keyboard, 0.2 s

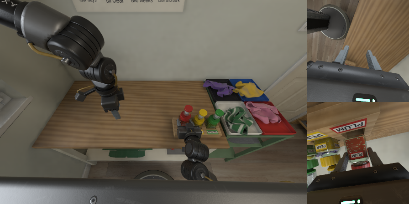R 179 581 315, 1 44 90, -100 0 1, 58. L -153 395 266, 0 100 0, -21 0 98, 54. Base. Camera 680, 0 79 62, 100 0 0

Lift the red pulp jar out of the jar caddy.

R> a7 r5 x13
